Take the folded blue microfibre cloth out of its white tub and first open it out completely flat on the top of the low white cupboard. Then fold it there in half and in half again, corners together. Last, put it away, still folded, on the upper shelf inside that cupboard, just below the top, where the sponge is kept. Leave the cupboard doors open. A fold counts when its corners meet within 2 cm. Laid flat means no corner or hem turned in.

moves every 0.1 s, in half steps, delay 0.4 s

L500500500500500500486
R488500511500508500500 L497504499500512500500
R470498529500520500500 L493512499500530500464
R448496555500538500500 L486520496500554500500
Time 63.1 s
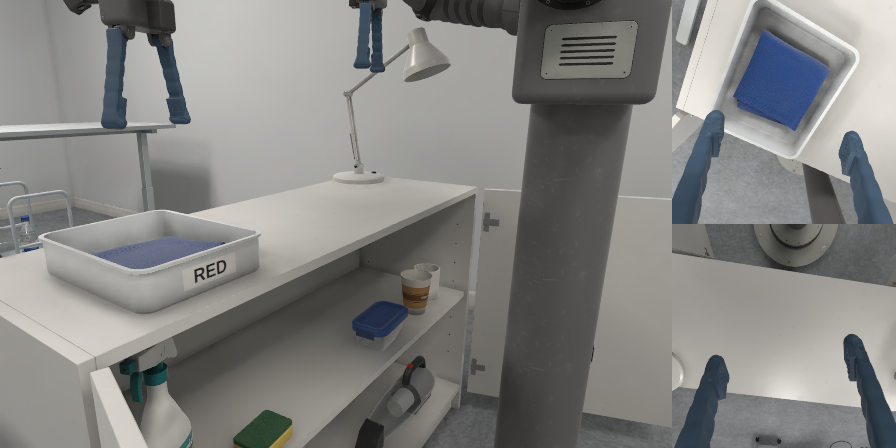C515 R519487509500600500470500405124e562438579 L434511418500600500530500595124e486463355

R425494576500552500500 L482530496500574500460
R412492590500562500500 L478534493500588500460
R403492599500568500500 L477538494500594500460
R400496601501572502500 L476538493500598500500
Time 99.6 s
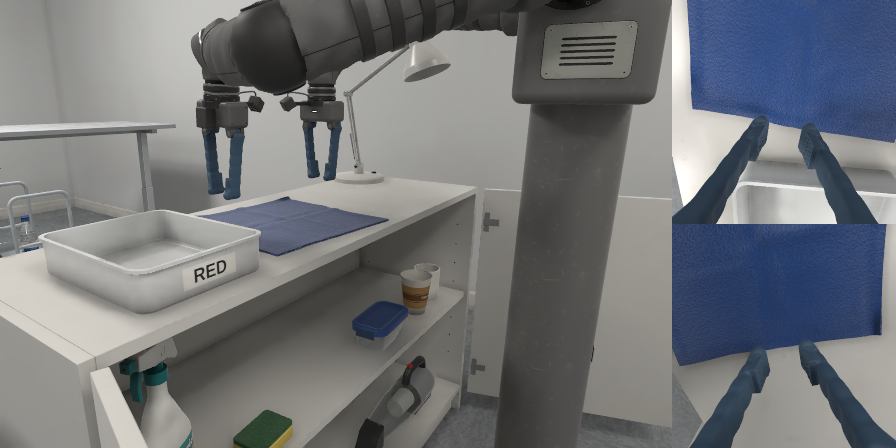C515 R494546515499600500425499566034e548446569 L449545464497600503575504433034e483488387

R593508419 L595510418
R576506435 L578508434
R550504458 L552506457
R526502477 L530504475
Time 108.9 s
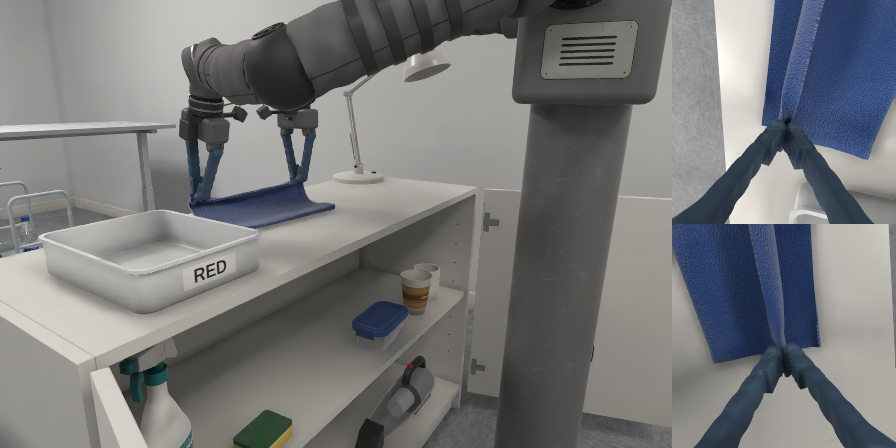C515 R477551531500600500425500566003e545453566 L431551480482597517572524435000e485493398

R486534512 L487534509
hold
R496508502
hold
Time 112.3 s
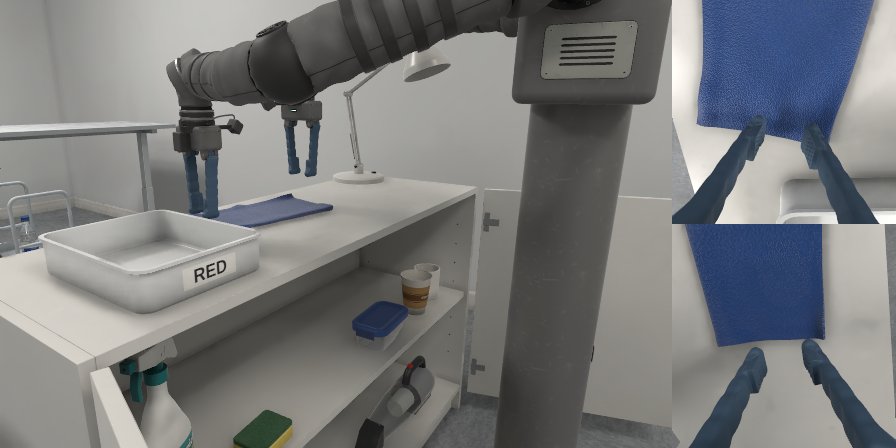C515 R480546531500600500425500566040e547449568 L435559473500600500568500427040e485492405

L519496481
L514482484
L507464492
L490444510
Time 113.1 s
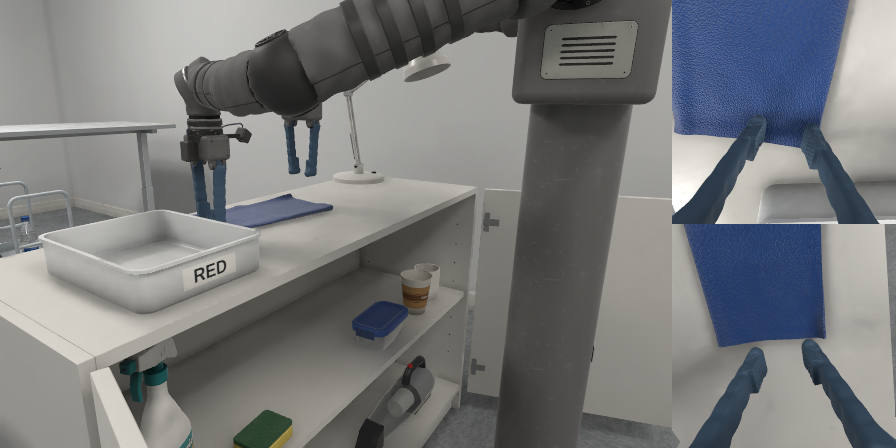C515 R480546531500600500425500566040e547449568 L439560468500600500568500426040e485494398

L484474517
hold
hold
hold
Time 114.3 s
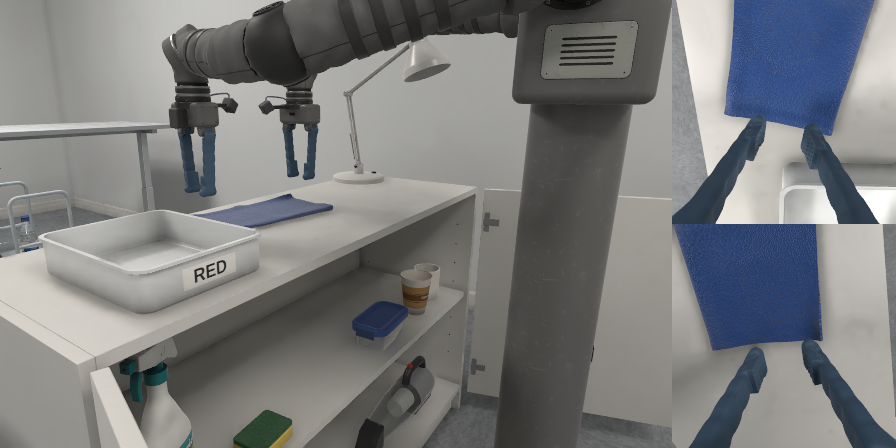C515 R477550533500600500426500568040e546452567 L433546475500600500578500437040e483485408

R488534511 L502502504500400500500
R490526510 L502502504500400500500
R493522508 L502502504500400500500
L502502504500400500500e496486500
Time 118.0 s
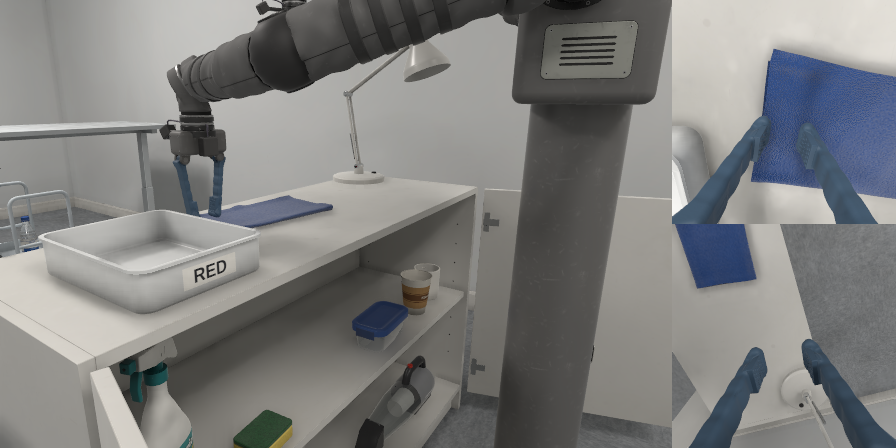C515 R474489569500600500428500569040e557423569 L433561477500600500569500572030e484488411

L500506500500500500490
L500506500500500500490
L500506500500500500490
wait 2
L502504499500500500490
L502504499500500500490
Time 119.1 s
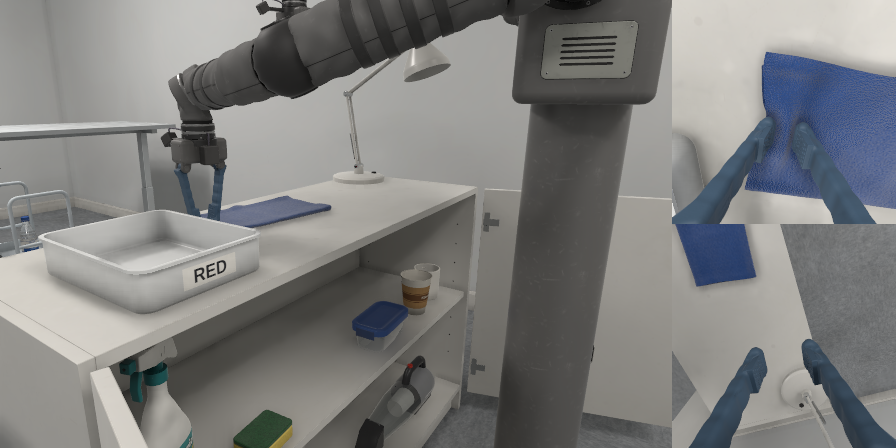C515 R474489569500600500428500569040e557423569 L433563477500600501569500572020e485488411

L499504498498500501495
hold
hold
hold
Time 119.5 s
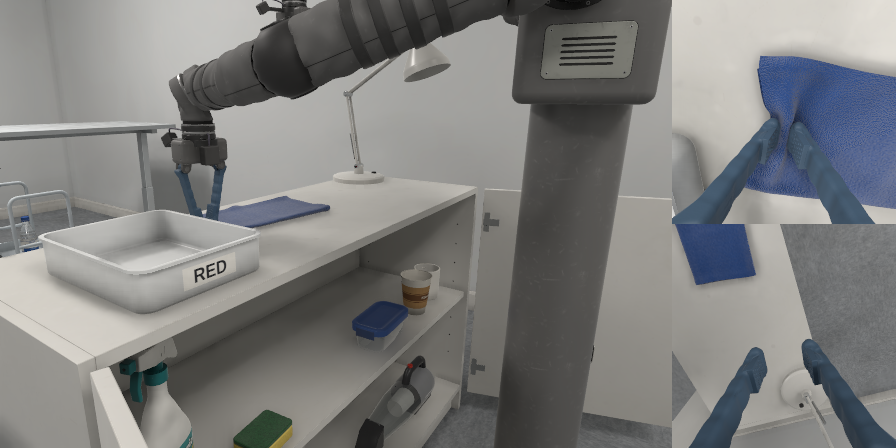C515 R474489569500600500428500569040e557423569 L434564477500600501569500572007e485489411

hold
L499502498499500498490
hold
L502500499
L508482507
L519460519
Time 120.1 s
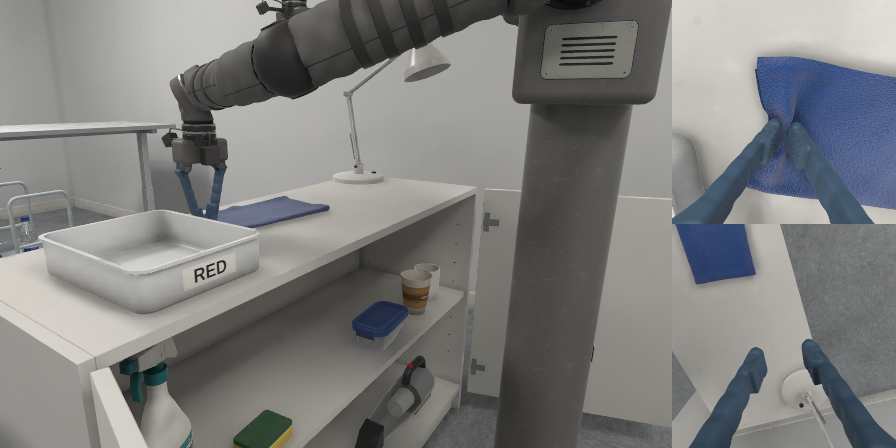C515 R474489569500600500428500569040e557423569 L434564477499600500570500572004e485489411

L535430536
L547408550
L560400561
L566398569
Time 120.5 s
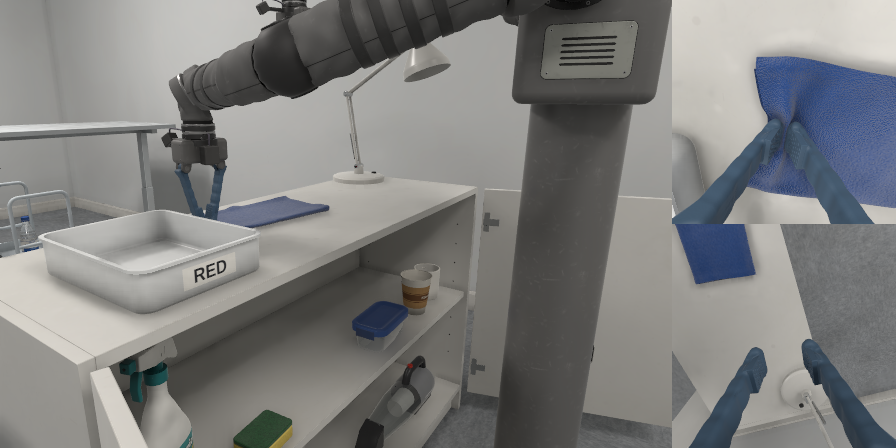C515 R474489569500600500428500569040e557423569 L434563477500600500570500572004e485488412

L575408578
L579422585
L587456592
L591492594
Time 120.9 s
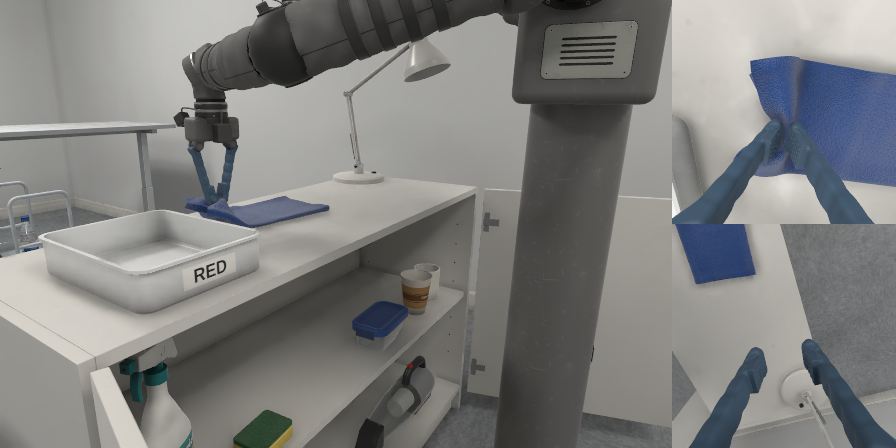C515 R474489569500600500428500569040e557423569 L441549485500600500570500572004e483482413

L590528593
L585554586
L571562573
L557556560
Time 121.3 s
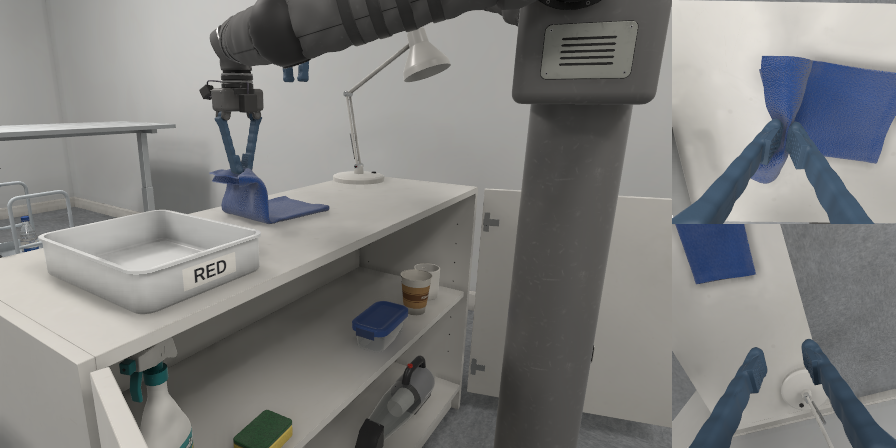C515 R474489569500600500428500569040e557423569 L453539498500600500570500572004e484478421

L537538539503500501500
hold
hold
hold
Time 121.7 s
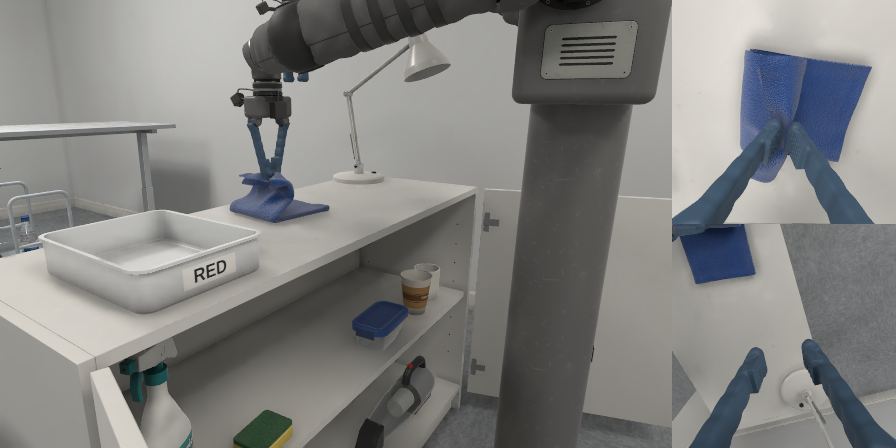C515 R474489569500600500428500569040e557423569 L466546510501600499570500572004e489482432

hold
hold
hold
hold
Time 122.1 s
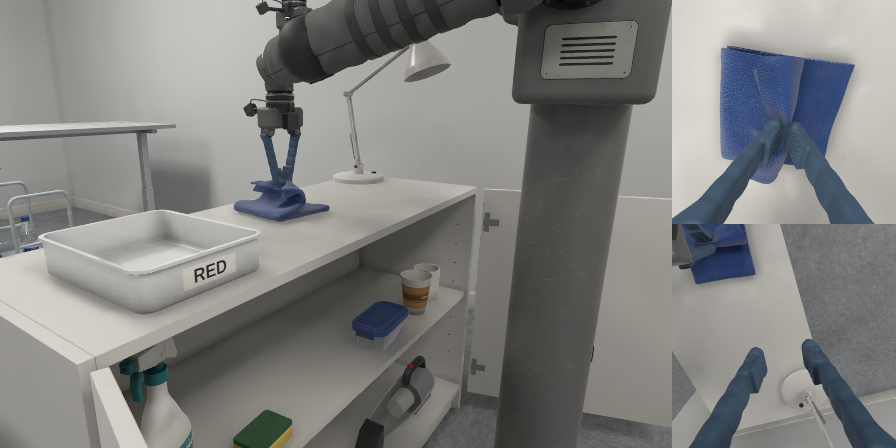C515 R474489569500600500428500569040e557423569 L469549514500600500570500572004e491483433

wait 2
L506512506
L511524512
L518538517
L520542521
L520542521
L520538521
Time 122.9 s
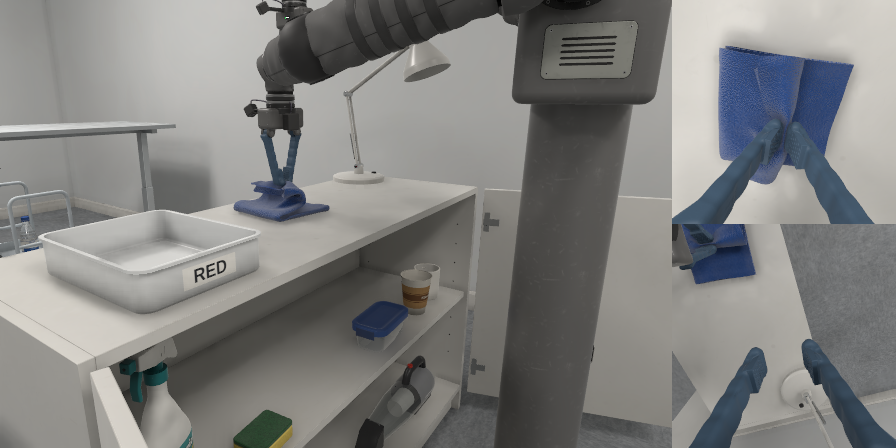C515 R474489569500600500428500569040e557423570 L470551515500600500570500572004e491484434

L512526514
hold
L504506503
hold
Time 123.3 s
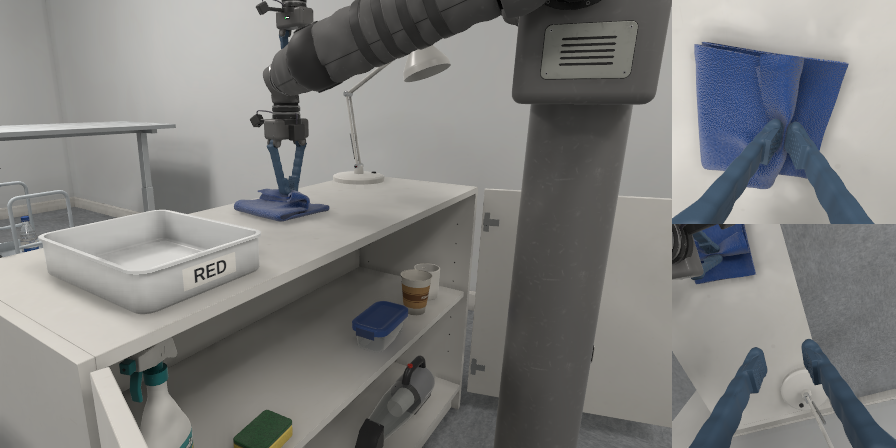C515 R474489569500600500428500569040e557423569 L473557518500600500570500572004e494487437

hold
hold
L506502506500500500535
L511500512500500500540
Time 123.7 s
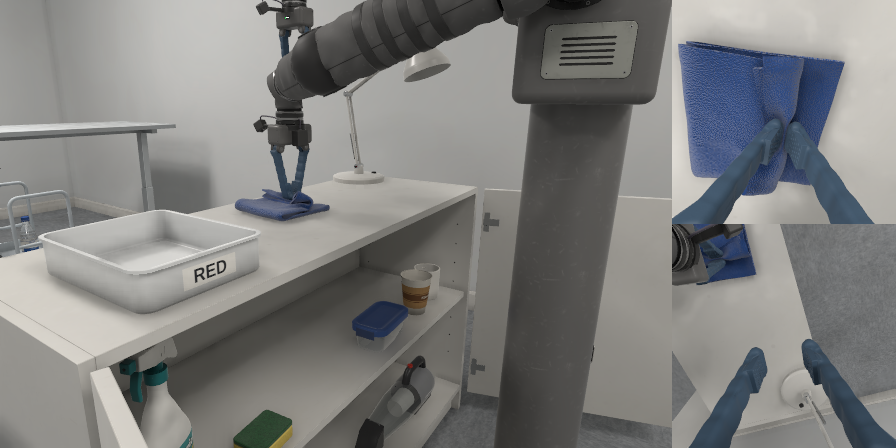C515 R474489569500600500428500569040e557423569 L474559519500600500570500572004e495488438

L522498524500500500540
L531492533500500500539
L539486543
L543476547
L534450534
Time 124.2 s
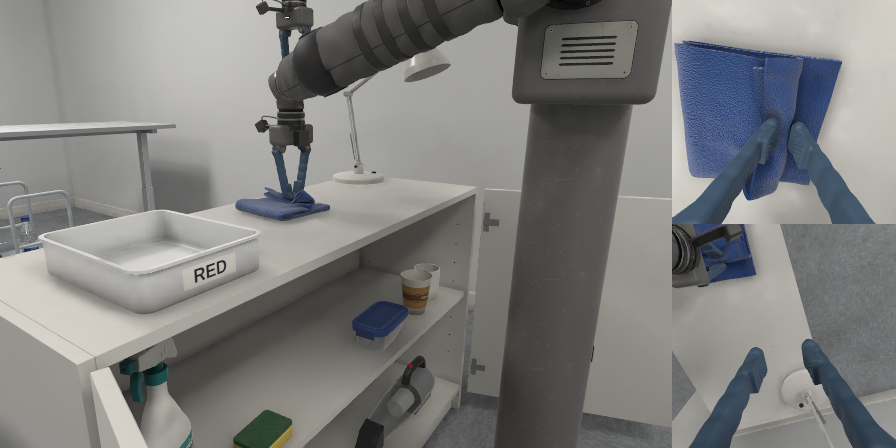C515 R474489569500600500428500569040e557423569 L476559520500600500570500572033e496488439

L516420514
L488404477
L465404442500500500495
L445422409
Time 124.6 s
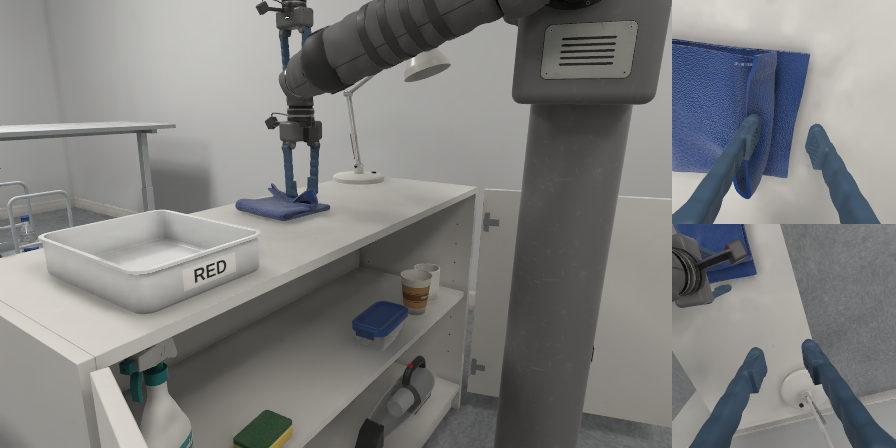C515 R474489569500600500428500569040e557423569 L482556527500600500570500572050e499486445

L437442391499500498494
L438460392
L448472407
L464482437
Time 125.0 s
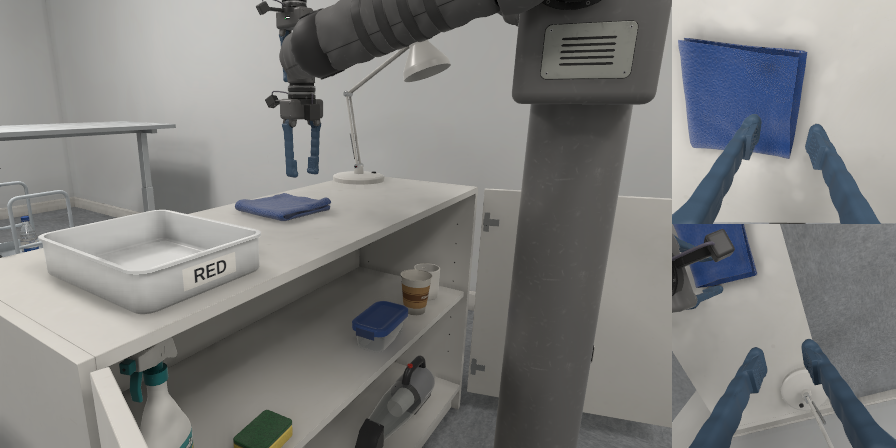C515 R474489569500600500428500569040e557423569 L479543523499600501570500572050e495481441

hold
hold
hold
hold
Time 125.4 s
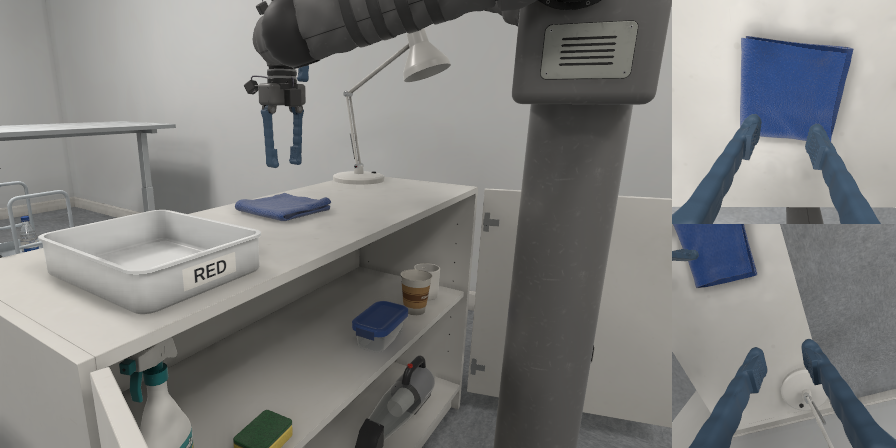C515 R474489569500600500428500569040e557423570 L470536506500600501570499572045e485478424

hold
hold
hold
L503502494511498512500
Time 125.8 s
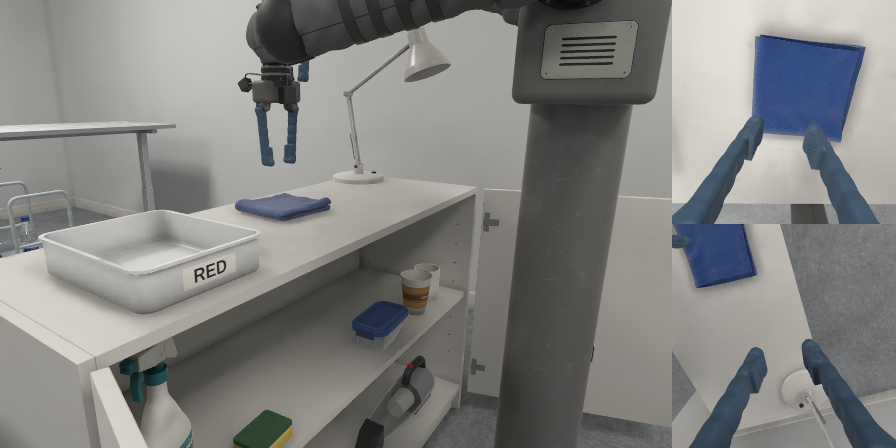C515 R474489569500600500428500569040e557423569 L469536505500600500570500572044e484477423

L506502490523498526500
L510504481539496543500
L515502476550496555500
L520502474558496562500
L522498473562496565500
L521496475555496557500
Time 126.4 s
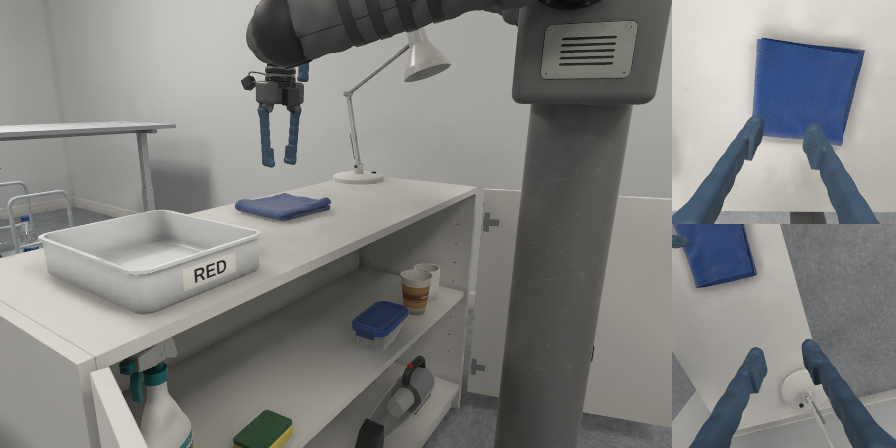C515 R474489569500600500428500569040e557423569 L469536504493600506569500572044e484479419

L519494481545498546500
L514494488529498530500
hold
L502496499506500508500
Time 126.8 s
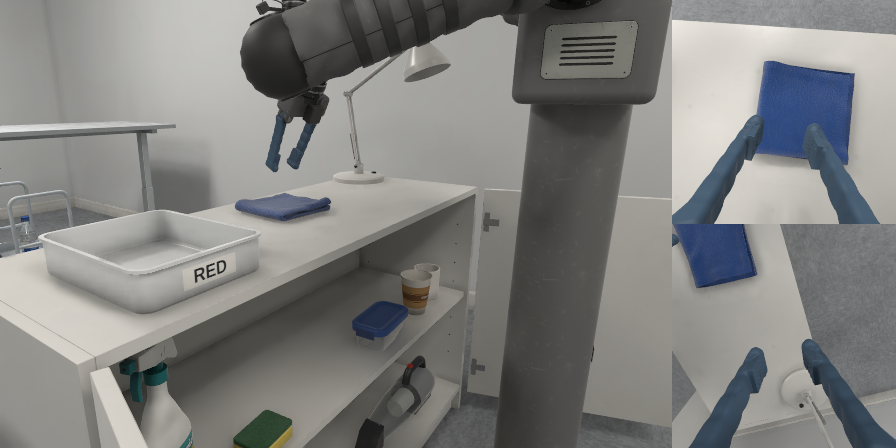C515 R474489569500600500428500569040e557423570 L472537499459584536567501575044e484493394

L500500500
hold
hold
L488524511
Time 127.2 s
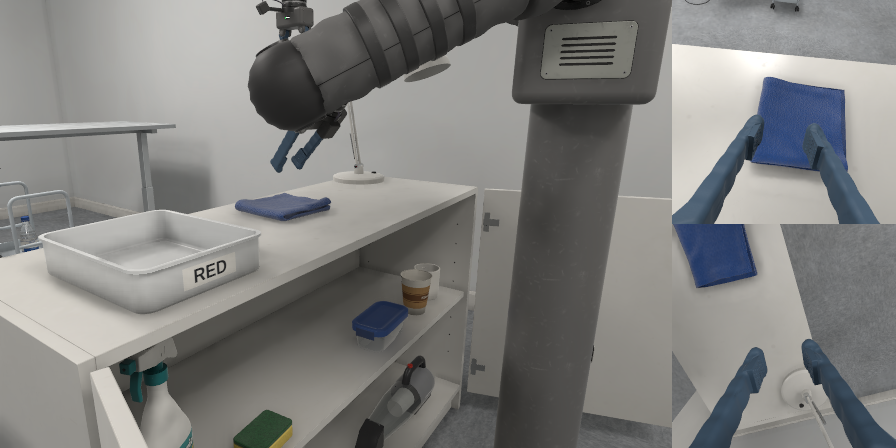C515 R474489569500600500428500569040e557423570 L473536498448572546566500575044e487498387

L471552522
L454586538e512524523
L443604546e514528531
L447604546e513526534
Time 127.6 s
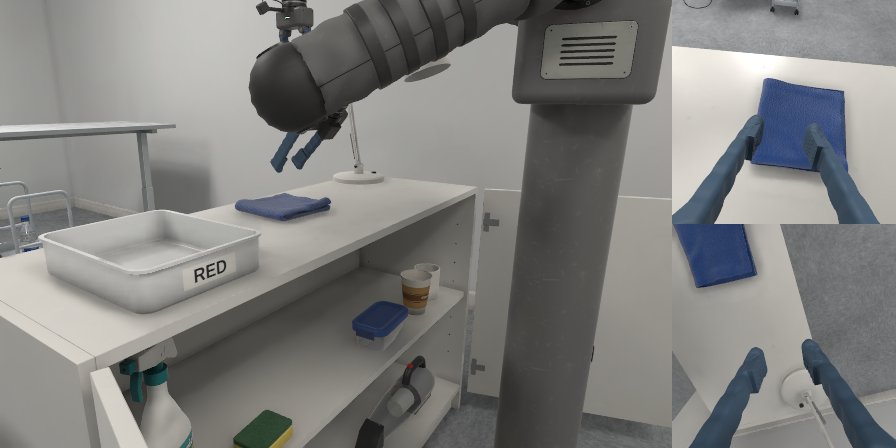C515 R474489569500600500428500569040e557423569 L473536498448572546566500575044e488499387

L454590538
L468570529
L476554519
L486536512
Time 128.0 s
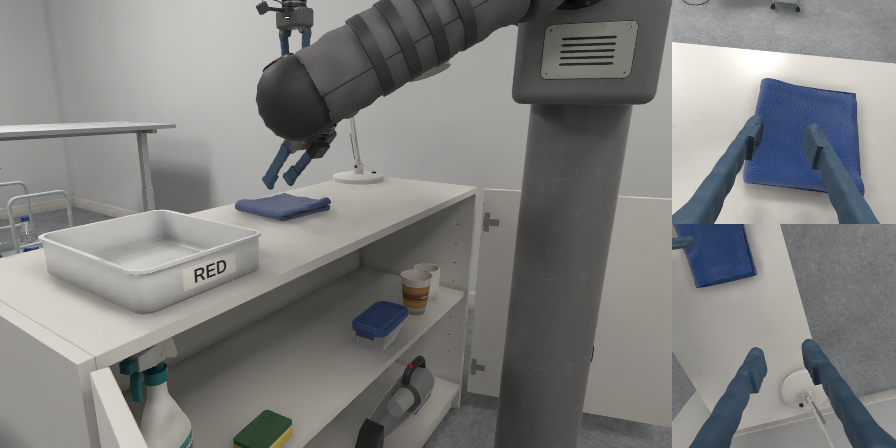C515 R474489569500600500428500569040e557423569 L467548503448572545566500575044e489502390

hold
L496508502500500500503
L500506500500500500503
L500504500500500500503
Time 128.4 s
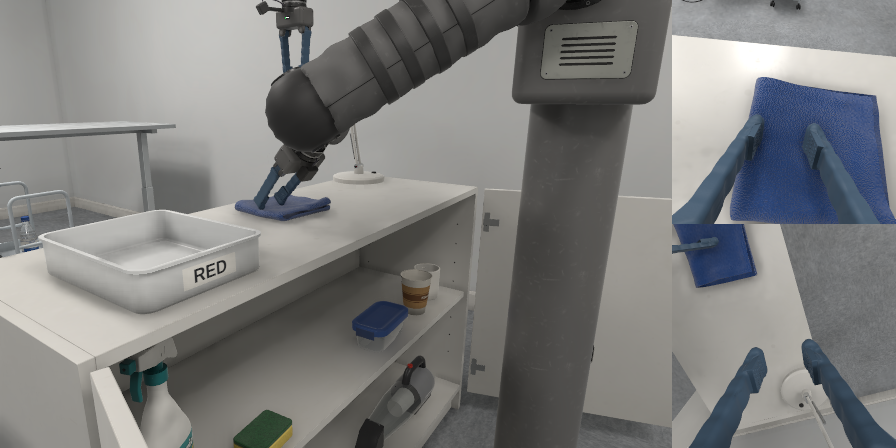C515 R474489569500600500428500569040e557423569 L461560508448572546566500575044e491505395

L500504500500500500503
hold
hold
hold
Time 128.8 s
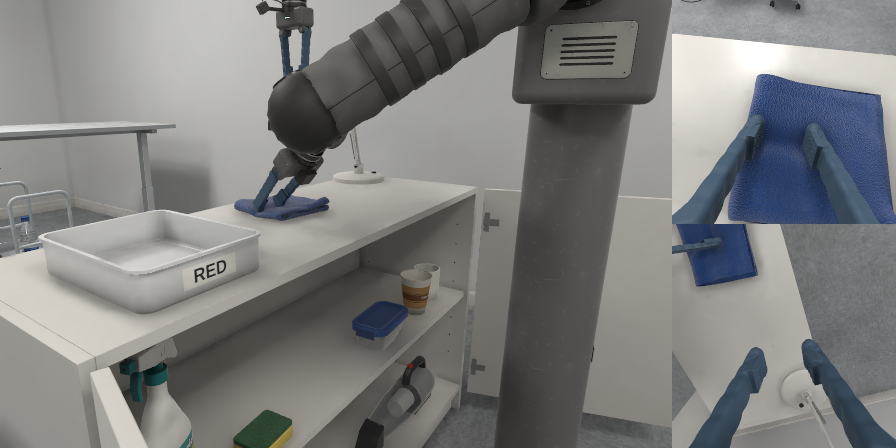C515 R474489569500600500428500569040e557423569 L461560508448572546566500575046e491506395

L500504500500500500490
L500504500500500500490
L500504500500500500490
L499504498500500500490
L499504498500500500490
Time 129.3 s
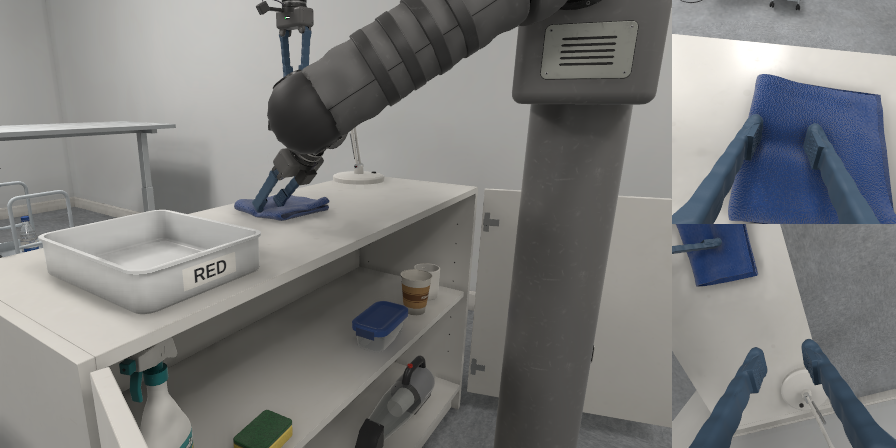C515 R474489569500600500428500569040e557423569 L461560508448572546566500575037e491506395

L499504498500500500490
L499504498499500498490
hold
hold
L499504498498498501491
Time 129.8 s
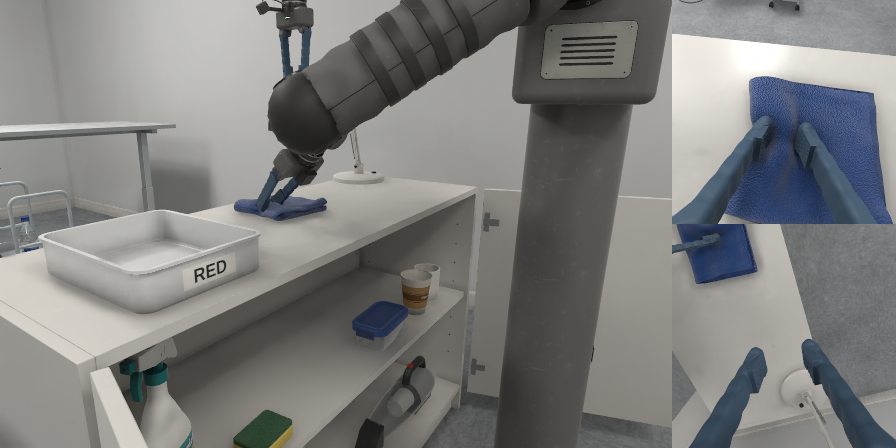C515 R474489569500600500428500569040e557423569 L461560508448571547566500575027e491506395

L499504498498498501491
L500504500498500501491
hold
L500504500500500500500
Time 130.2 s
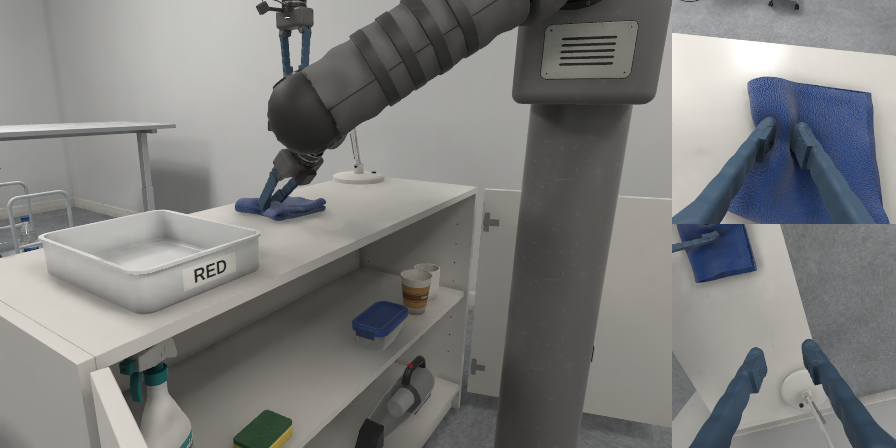C515 R474489569500600500428500569040e557423569 L461560508448572546566500575018e491506395

L500502500500500500493
L499504498500500500493
L499504498500500500494
L499504498500500500494
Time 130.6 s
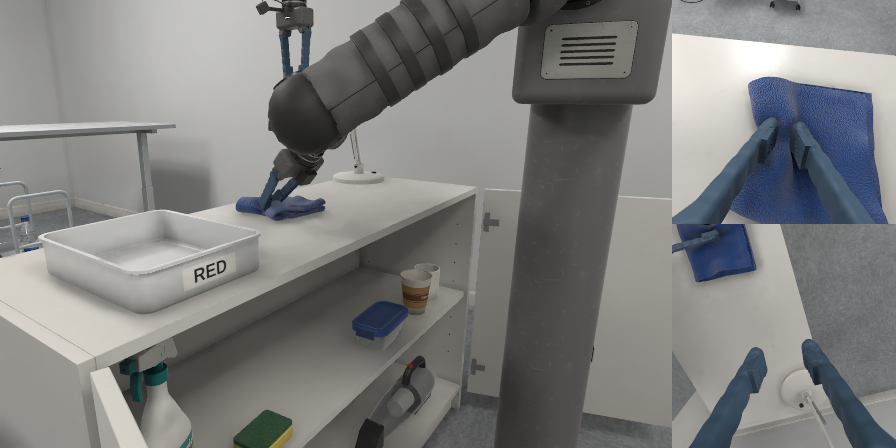C515 R474489569500600500428500569040e557423569 L461560508448572546566500575013e491506395

L501492502499500498495
L505470504
L508440511e486474512
L515410519e478464518
L518390522e476456527
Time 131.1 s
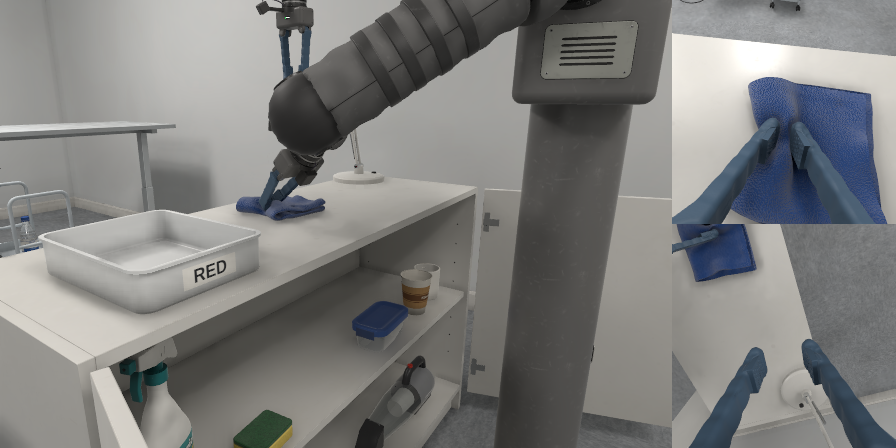C515 R474489569500600500428500569040e557423569 L461560508447571546566500575011e492506395

L521380523e476452531
L520386521e478454530
L517402518
L512428514
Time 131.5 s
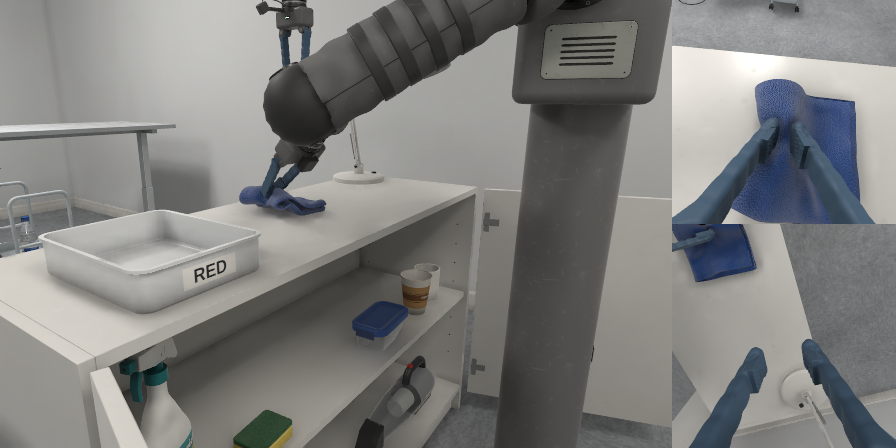C515 R474489569500600500428500569040e557423569 L463549510448572546566500575011e489502397

hold
hold
L501494502
hold
